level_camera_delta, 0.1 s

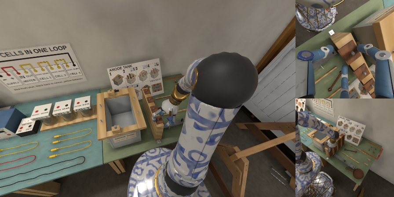R 78 589 372, -35 93 -10, -69 -19 70, 65, tips 0 -39 146, 36 21 147, -36 20 147. Base. Camera 773, 0 74 67, 100 0 0

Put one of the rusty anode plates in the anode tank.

R500500500500500500491t500505500i496498500m505498500 B500500500
